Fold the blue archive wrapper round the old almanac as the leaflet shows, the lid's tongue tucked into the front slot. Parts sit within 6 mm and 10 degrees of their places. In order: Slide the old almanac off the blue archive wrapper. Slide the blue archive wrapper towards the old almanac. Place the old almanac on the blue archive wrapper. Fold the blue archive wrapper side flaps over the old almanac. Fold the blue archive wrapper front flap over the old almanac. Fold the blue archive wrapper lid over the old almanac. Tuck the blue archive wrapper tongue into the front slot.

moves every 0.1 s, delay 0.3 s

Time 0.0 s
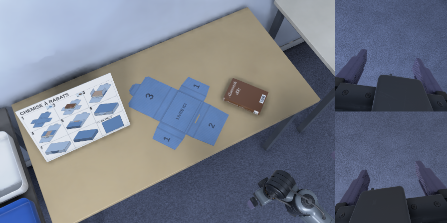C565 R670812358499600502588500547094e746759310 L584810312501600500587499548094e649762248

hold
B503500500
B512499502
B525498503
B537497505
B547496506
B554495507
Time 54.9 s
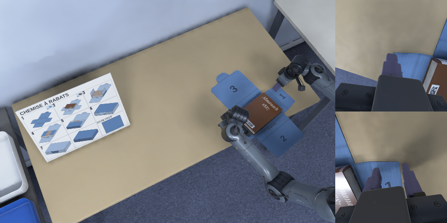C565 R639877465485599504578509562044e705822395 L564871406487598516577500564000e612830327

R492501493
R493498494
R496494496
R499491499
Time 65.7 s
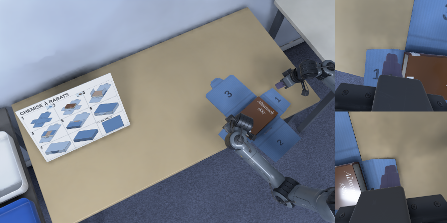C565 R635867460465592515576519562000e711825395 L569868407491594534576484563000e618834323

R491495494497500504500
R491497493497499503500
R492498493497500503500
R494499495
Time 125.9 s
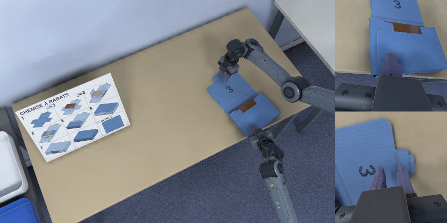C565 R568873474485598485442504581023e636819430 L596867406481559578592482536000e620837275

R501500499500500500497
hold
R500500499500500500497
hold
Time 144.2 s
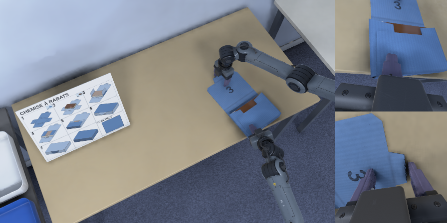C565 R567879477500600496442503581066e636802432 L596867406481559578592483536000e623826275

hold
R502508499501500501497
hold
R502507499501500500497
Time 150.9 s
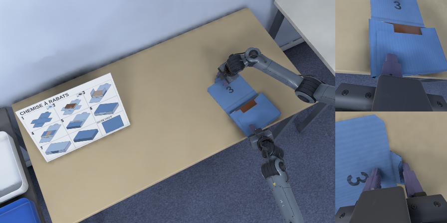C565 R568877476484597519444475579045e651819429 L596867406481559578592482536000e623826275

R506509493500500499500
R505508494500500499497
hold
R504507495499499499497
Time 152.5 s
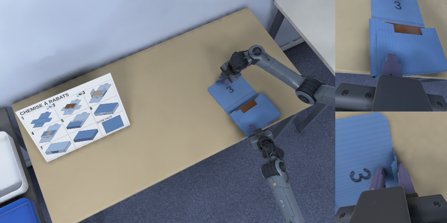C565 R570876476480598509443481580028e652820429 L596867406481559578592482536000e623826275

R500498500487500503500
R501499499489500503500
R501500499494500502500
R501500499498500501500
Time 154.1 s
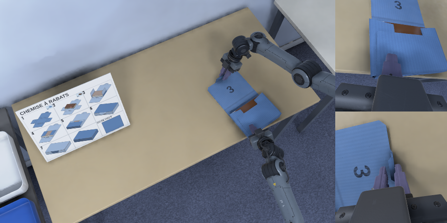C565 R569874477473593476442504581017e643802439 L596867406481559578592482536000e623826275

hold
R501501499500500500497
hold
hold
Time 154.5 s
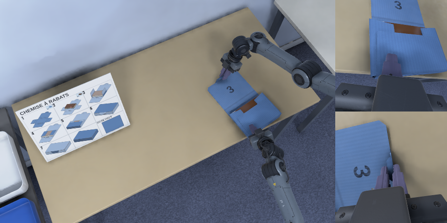C565 R569874477473593476442504582012e644803438 L596867406481559578592482536000e623826275

R501504499
R501507499
R500508499
R501508498
R502508496
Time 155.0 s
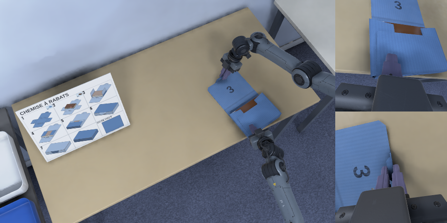C565 R569874477473593476442504582010e644803438 L596867406481559578592482536000e623826275

hold
R503507495
hold
hold
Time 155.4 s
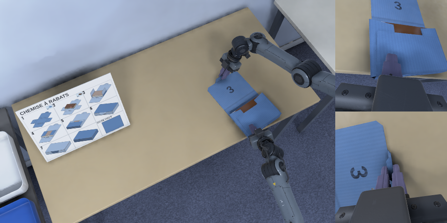C565 R568875479472593477443503582010e643802439 L596867406481559578592483536000e623826275

hold
hold
hold
hold
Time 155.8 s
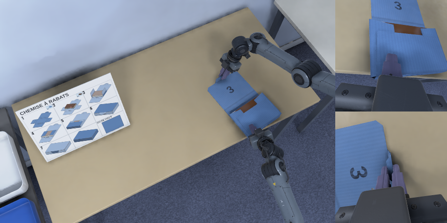C565 R568875478472593477443503582010e644802438 L596867406481559578592482536000e623826275

hold
hold
hold
hold
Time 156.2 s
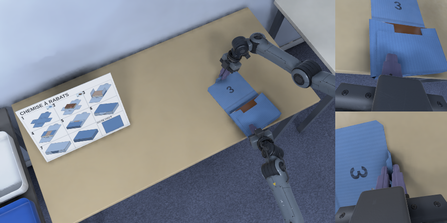C565 R568876478472593477443503582010e644802438 L596867406481559578592482536000e623826275

hold
hold
hold
R501501498500500500497
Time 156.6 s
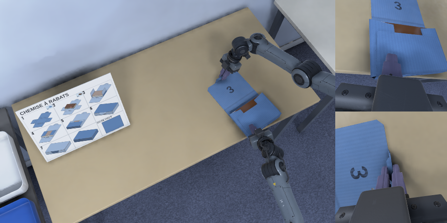C565 R568876478473593477442504582009e644803438 L596867406481559578592482536000e623826275

hold
hold
R500495499503499502500
R500489499507499505500
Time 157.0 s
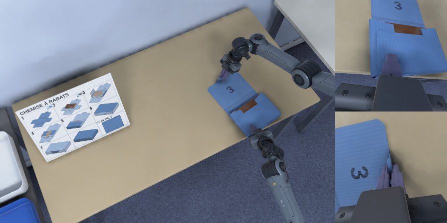C565 R569877478473593476443504582008e644803438 L596867406481559578592483536000e623826275

R502484497511500508500
R504480495513500509500
R505477493514500510500
R506477491514500511500
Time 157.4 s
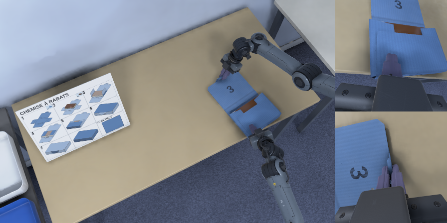C565 R568874478469593481442497581005e646807436 L596867406481559578592483536000e623826275

R508478489515500511497
R509479488515499510500
R509479486514499510500
R510479485514499510506
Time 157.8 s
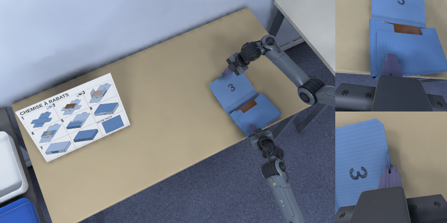C565 R570864476455589502445471578003e657824428 L596867406481559578592483536000e623826275

R512478482514499511500
R514477479515499511500
R517475474515499511500
R520474470515499511500
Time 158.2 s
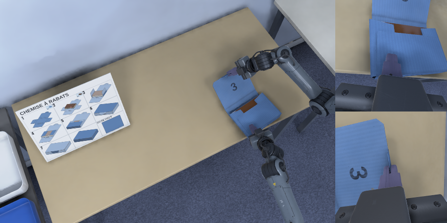C565 R574853471441578521452445568002e673835420 L596867406481559578592483536000e623826275

R523475465514499510506
R526478461512499509500e560493487
R527483458511499508500e552493481
R528489457509499507500e543494475
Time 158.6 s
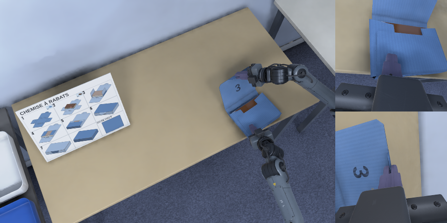C565 R581842460429560537463424553002e698838415 L596867406481559578592483536000e623826275

R530497458508500506500e536497464
R529504459507500505500e531499452
R529511459506500505500e532494448
R529516460506500505500e535486452
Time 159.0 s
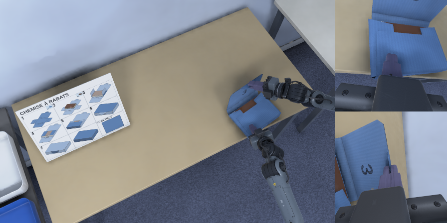C565 R593834442422545545472412539003e721835407 L596867406481559578592483536000e623826275

R528525463506500504500e535479461
R526532466506500504500e531477472
R522534472506500504500e522481482
R517532478505500504500 L502506497
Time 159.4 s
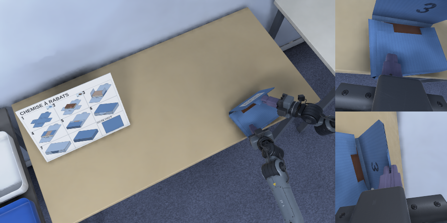C565 R606837425419533549479407530002e736832386 L596867406481559578592483536000e623826275

R512526485504500503500 L505503491499501500500
R510520490504500502500 L509499484500502500500
R507517493503500502500 L514504474501501501500
R505515495502501501500 L517515466501500501500
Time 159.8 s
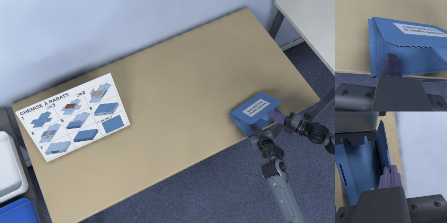C565 R615850413418524552486403521002e746825377 L596867406481559578592483536000e623826275

R504515496501501501500 L517523471
R504514497501501501500 L513526480
R503510498 L509523488
R503510499499501499500 L508521489497500499500
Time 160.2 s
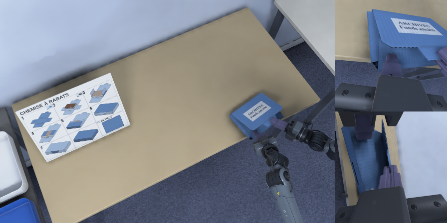C565 R618857410417518552489402517002e747824375 L601868396481557580593483534000e625829264

R502509500498501498506
hold
R502508500
hold
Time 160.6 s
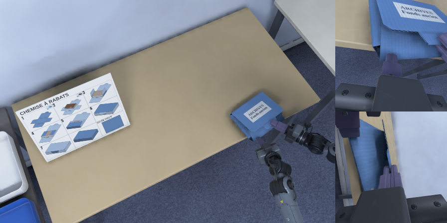C565 R619859409416513553492401513003e747824374 L604873391481556580593483534000e627832258

hold
hold
hold
L507509495498500499500
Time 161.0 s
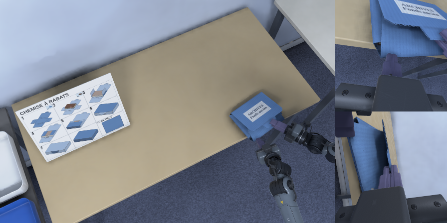C565 R618859409417514553492401513003e746824374 L604873391481556580593483534000e627832259

L510513492498500498500
L510518493
L505515498e502501502
L499510504e498498507
L495504508
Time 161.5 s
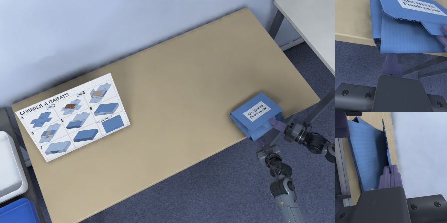C565 R618859409417514553492401514003e746824374 L606876390481558580592483534000e628832257

L494498509
L495494508
L496493507
L496493506
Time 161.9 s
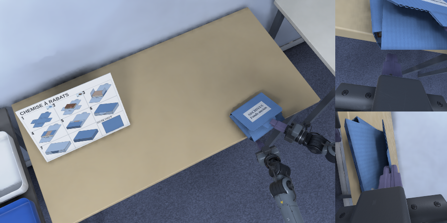C565 R618859409417515553492401514003e746824374 L605880392482558579592482534000e628832260

L496492506
hold
R503506497498499498506
hold
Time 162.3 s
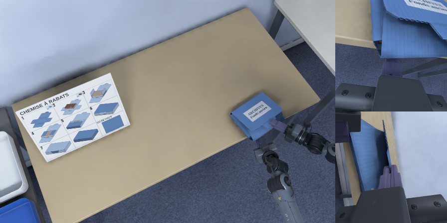C565 R618859409417514554492401514003e746825374 L603879394482559579592482534000e627831264

hold
hold
hold
hold
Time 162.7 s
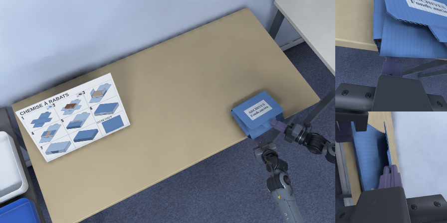C565 R618859409417515554492401514003e746824374 L603878395482559579592482534000e627831264

R501503499 L499498501
R500500501 L499499501
R498499503499499499500
R496498505 L500498502
R495498507 L499498503
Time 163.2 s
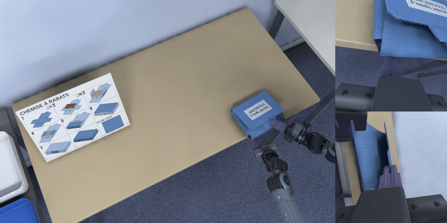C565 R618859410417516554491402515003e746824374 L603878395482559579592482534000e627831264

R495498507 L499499502
R496499504 L499499500
hold
hold
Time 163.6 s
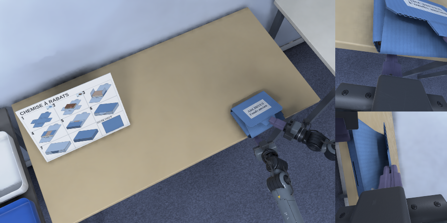C565 R617858412417516553491402515002e746825376 L603877396482558579592482534000e627831265

hold
R499505500 L498500501500501500500
R499510500501500500500 L497499501499503500500
R500511500 L496498502
R501509499501499500500 L497497504
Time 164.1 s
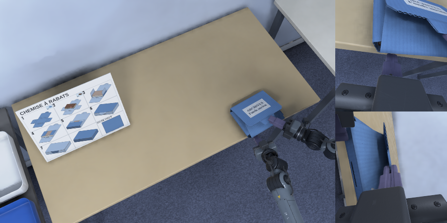C565 R616858413417516553491402515002e745826377 L603877396482558579592482534000e626831265

R502508497501499500500 L498498505
R503506496 L498499505
R502504496
hold
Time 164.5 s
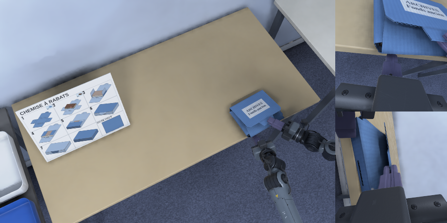C565 R616862413417515554491401514002e744826376 L601876397484559579593483532000e625830266

hold
R500496500 L500501499501501500500
R499491500 L503502498502502501500
R500490500499499499500 L508500498501504501500
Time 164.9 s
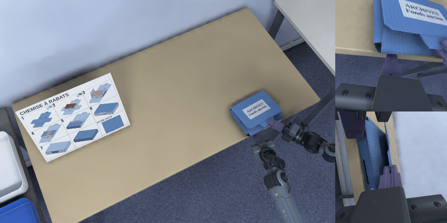C565 R617863412417514554492401513002e744826376 L601876398484559579593482532000e625829267

R500492498 L511497499501506501500
R501496497 L509496503501506500500
R502500496 L505497505501504500500
R502503498500500500500 L501498506500502500500
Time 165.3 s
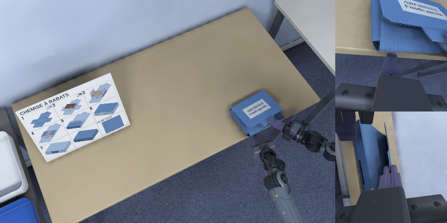C565 R617860412417515553491401514002e745826376 L603877397486558580594483528000e625830266

R501505498 L499498507500501500500
R501505498501500500500 L497498507
R501505498 L497499507
R501507498501500500500 L497499506
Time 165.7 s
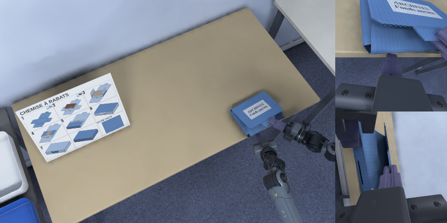C565 R617860411417515553491401514002e746825376 L605875399491557582596483522000e624829267

R501507498 L498498506
R501507498 L498498504
R501507498500499500500 L499499504
L499499503
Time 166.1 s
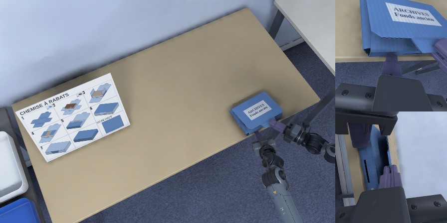C565 R618862410417514554492401513002e745826375 L604875401491557582596483522000e624828269

R500502499
hold
R500500499
R500500499
